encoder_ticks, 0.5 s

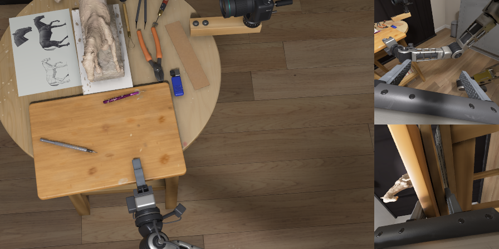R joints 38 -5 -23 73 -69 -63 -23, 667 -197 848, 81 -59 0, 0 0 -100, 37. L joints 34 45 -11 135 -77 75 -38, 328 80 939, 10 -90 -43, -95 4 -32, 110. Torso joints 235. Camera 299 119 2293, 22 -31 -92, -76 -64 4
2482,1988,1789,2882,1268,1330,1788,37,2438,2558,1920,3580,1175,2903,1620,110,235

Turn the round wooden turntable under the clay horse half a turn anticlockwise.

2336,2191,1854,3151,1567,1497,1621,34,2440,2557,1918,3579,1173,2903,1621,110,235
